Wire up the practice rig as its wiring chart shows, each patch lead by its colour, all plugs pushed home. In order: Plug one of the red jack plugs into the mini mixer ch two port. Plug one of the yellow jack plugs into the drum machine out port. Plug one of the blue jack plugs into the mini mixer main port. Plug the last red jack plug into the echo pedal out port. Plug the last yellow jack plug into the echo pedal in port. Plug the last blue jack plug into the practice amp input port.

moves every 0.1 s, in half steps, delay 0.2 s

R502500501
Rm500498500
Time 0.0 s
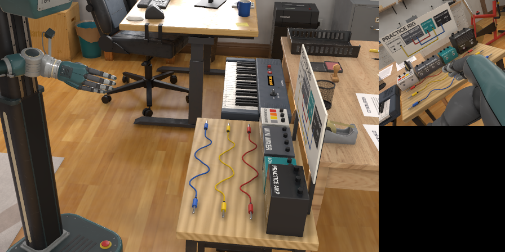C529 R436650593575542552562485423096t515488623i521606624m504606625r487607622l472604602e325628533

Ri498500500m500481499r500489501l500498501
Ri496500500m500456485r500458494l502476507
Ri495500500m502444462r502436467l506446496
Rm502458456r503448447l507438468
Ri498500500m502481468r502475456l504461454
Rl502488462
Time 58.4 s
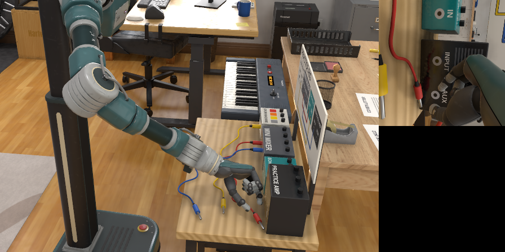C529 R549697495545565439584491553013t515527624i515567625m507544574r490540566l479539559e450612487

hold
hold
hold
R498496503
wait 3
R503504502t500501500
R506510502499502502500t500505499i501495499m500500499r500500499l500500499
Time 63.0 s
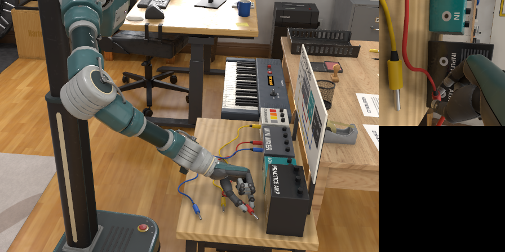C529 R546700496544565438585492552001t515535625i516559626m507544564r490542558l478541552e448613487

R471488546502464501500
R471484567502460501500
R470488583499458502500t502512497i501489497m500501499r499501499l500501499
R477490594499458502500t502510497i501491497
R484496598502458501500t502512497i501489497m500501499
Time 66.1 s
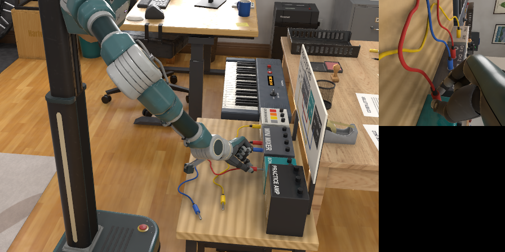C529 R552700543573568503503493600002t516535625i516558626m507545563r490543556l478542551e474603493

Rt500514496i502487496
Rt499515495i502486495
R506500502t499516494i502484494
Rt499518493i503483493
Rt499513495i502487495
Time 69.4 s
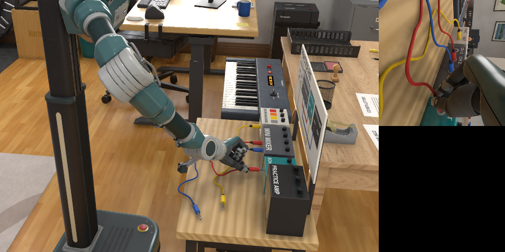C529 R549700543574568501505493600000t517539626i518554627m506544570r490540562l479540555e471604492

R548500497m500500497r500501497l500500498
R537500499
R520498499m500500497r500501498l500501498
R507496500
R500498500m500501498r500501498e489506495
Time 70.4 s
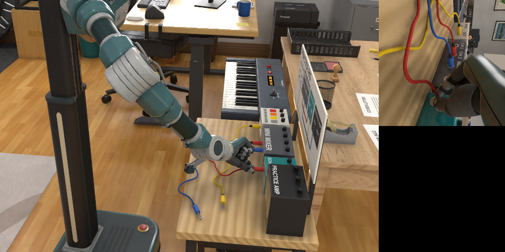C529 R553701543574567501505493600000t517538626i516555626m506545563r490542556l478541551e472605493

Rt499515495i502485495
Rt500516494i503484494
hold
Re514490505
hold
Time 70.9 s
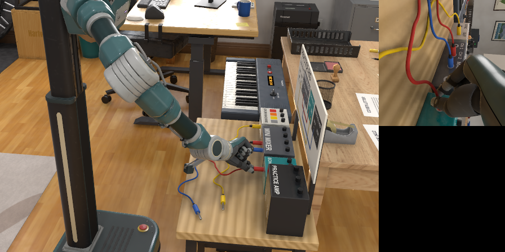C529 R553700543574567501505493600000t516538626i516555626m506545563r490543556l478542551e472605493

Rt499511496i501490496m500500502r500499502l500499501
R491498503t499499498i500501499m500500506r500499504l500499503
R488498504t499490499i499511500m500497507r500498508l501497506
R488496504t499489499i499511499m500499508r500499505l501499505
R491494503t499489500i498510499
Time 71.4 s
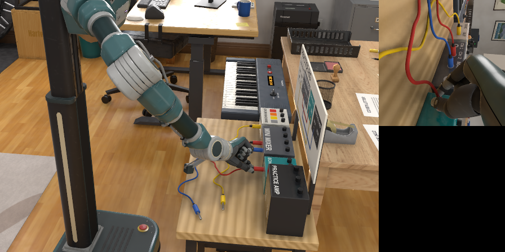C529 R552700543574567501505493600000t516537625i516556626m506545567r490542558l478541553e473603493

R496494502t500495500i499504499m500501503r500500502l500500502
R494490501500502500500t500499500i500501500m500500502
R489486502500504500500r500500502l500500502
R483480500500514500500r500500502
R482478498499526502500
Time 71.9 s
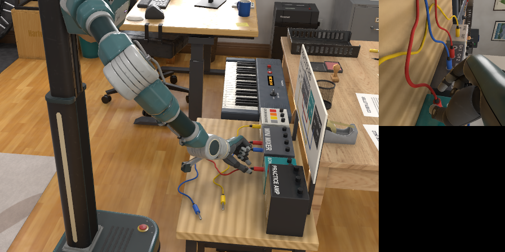C529 R550699543574567500506493600013t515527624i515566625m506543574r490541564l478539558e470603491

R482480495497526501500r500499501l501500501e423536481
R482484495497518501500e442530489
R488488497498514499500e460518495
R488490499500514500500e471514497
R489488502500514500500
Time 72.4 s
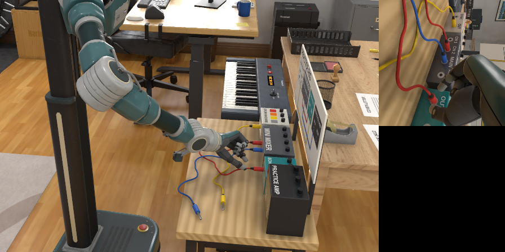C529 R546694541572568487523494597013t515527624i515566625m506543574r490540566l479539560e455610487

R485486497498516499500
R479484488498526499500
R470484480499536502500
R465484474499540502500
R464488468496542502500
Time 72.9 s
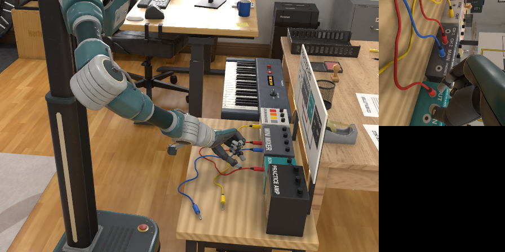C529 R542692538569568474540494592013t515527624i515566625m506543574r490540566l479539560e455605485

R465494466496542502500
R469498467496542502500
R471502468497542501500e499506502
R474506468497540501500e503506502
R478508468497540501500
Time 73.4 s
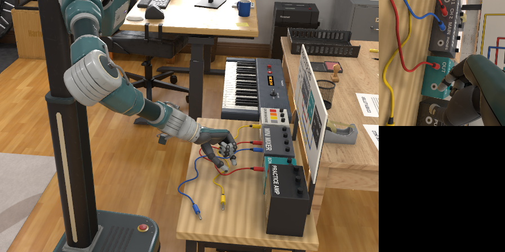C529 R534690528554568450570497571013t515527624i515566625m506543574r490540566l479539560e452604484

R481510470497542501500
R487512477497542501500
R492514480499542502500
R497516483499542502500
R498518489497540501500
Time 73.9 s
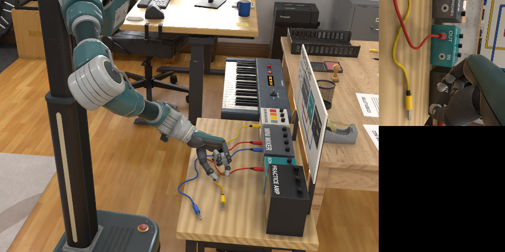C529 R528693520532568433591498542013t515527624i515566625m506543574r490540566l479539560e455609487

R502518494497538501500
R504514498497536501500e537526528
R504508501499526502500e530516520
R503504502497514501500
hold
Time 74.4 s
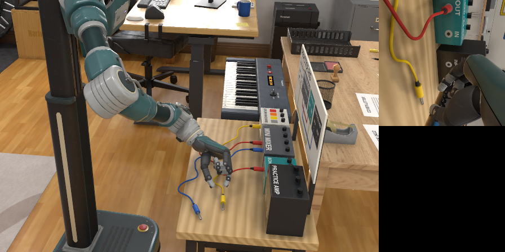C529 R528697517506567426600500508013t515527624i515566625m506543574r490540566l479539560e463616493

hold
R499498502500500500500
hold
Rt500502500i500498500
R503504499500502500500t500504499i500497499m500500499
R507512497t500502500i500498500m500501500
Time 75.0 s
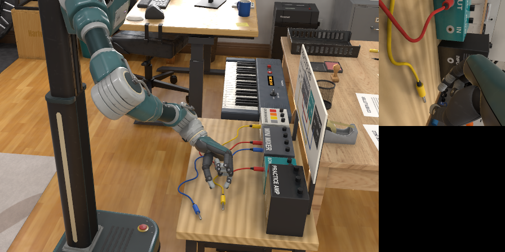C529 R528697516504566425600500505012t515527624i515566625m506543574r490540566l479539560e464617494

R509522497500504500500t500503499i500497499
R511530498500506500500t501506499i501494499m500500498r500500498l500500498
R508534498t501500500i499500500m500499500r501500500l500499500
R504532501t500503500i500498500m500500499r500500499l500500499
R502522501t499496501i499504501m500500501r500500501l500500501
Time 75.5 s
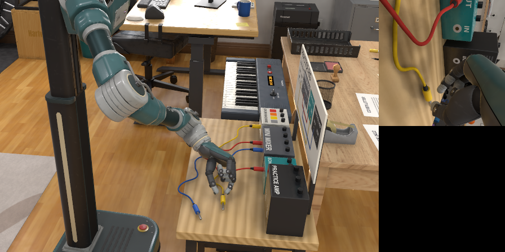C529 R530704515501567425600500501004t516533623i516561624m506543573r490540565l479539559e466621497

R499514502
R499506502500502500500
hold
hold
hold
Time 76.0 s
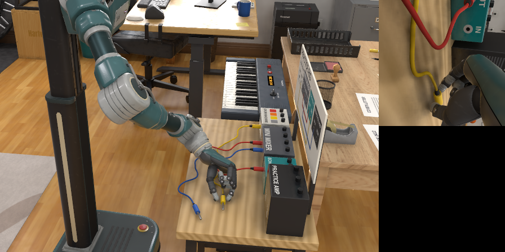C529 R531707515500567425600500501009t515529624i515564625m507544574r490540566l478539559e466623499

Rt500503500i500498500
Rt500505500i500496500
hold
Rt500504500i500495500
R497500501t500504500i500495500
Rt501500500i500499500
Rt501504498i501495498r500500499
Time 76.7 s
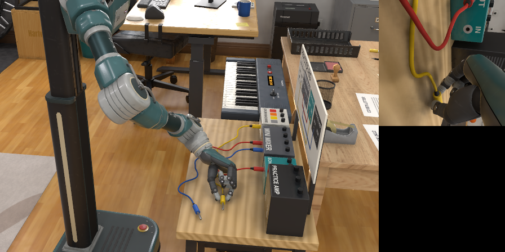C529 R531707515500567425600500501003t515534624i515561626m507544574r490540566l478539559e466623499

Rt501506498i501493497m500500497r500500497l501500497
hold
R499498502t501509497i502491497m500500497r500500497
R499494502t501514495i502486495m500500497r500500497l501500498
R499486502t502516494i503484494m500500497l500500498
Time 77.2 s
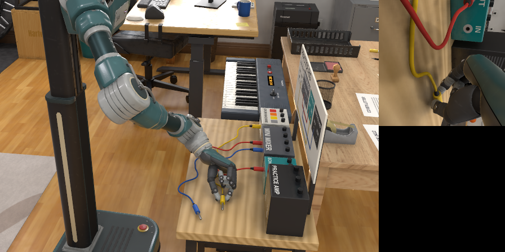C529 R531707515500567425600500501002t515535624i516560625m507544571r490540563l479539557e466623499

R499474502t501510497i502488496m500500497r500500497l500500498
R499468502t500506499i501493498m500500497r500500497l500500498
R499468502m500500497l501501498
R501474503m500500497r500501498e501484491
R501484503m500500497l500501499
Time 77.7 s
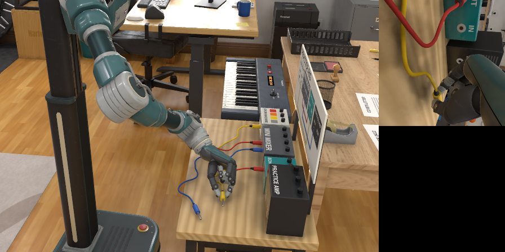C529 R530702515500567426600500501002t515535624i516559625m507544567r490540559l479539554e465620496

hold
hold
R498498503500498500500t501507498m500501500r499501499l500501499
R498498503500492500500
R498496503499482497500
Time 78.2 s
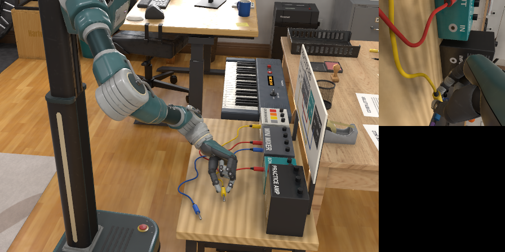C529 R531700515501567426600500501002t515535624i516559625m507544564r490541558l479541552e466619496

R495494504499472497500
R493490507501464498500
R497488512501460498500
R499488516501460498500
R503490521501460498500r500501499e482472480
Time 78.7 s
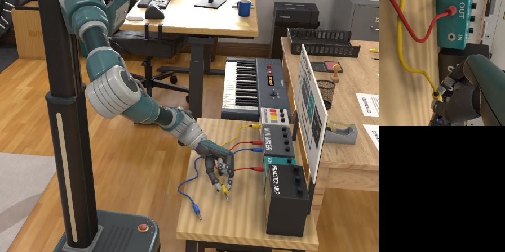C529 R531698517520567428597499526002t515535624i516559625m507545564r490542557l478541552e460614491

R506492523501460498500t501509497i501491497m500500499
R510494524501460498500t501508497i501492498
R509496523503460499500t501507498i501493498
R509498523503458499500t501509497i501491497
R510500521501458498500t501510497i502489497l500500499
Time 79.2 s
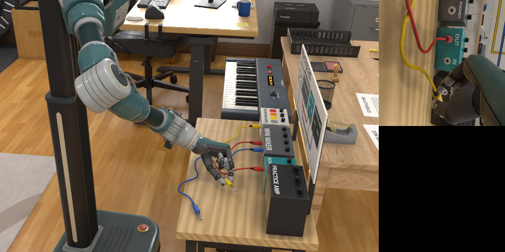C529 R534697522544567440582498558002t515535624i516560625m507545563r490542556l478542552e456609487

R514500519502460497500t501512496i502488496
R516502518504460498500t501514495i502486495r500501499e496488495
R518504517503460499500t502515494i503485494
R518504512503460499500t502516494i503484494
R515504510503464499500t501513495i502487495
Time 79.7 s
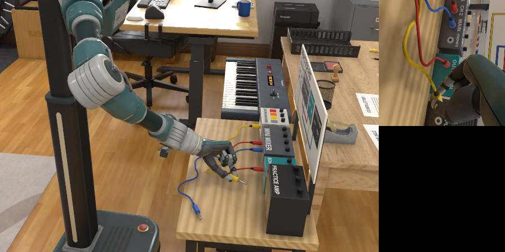C529 R538697528563567461556495583001t515536624i516559625m507545563r490543556l478542551e454606485

R511504505502470501500t502515495i502485494
R509504504500472500500t502513496i502487495e502502501
R508502503500474500500t501508498i501492498
R507500505501474498500t501507498i501494498
R507500505503474499500r500500501
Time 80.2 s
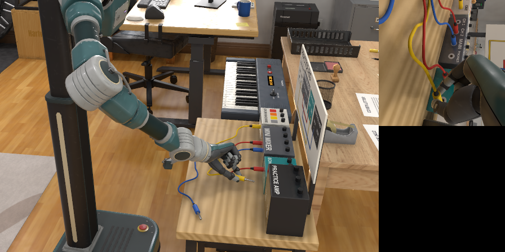C529 R542699529571568482529495595002t515535624i516559625m507545563r490543556l478542551e454606485

R507502505503470499500l501500501
R507502505502468501500
R503502502501476503500
R502500501501486503500
hold
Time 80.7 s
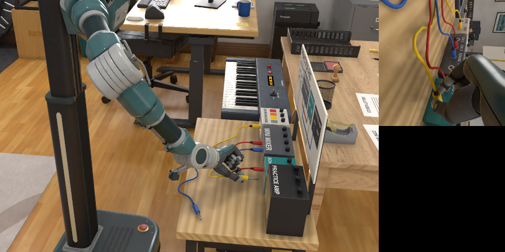C529 R544700530573568499508493599002t515536624i516560625m507545563r490543557l478542551e466599488

hold
hold
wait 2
R499500504
hold
hold
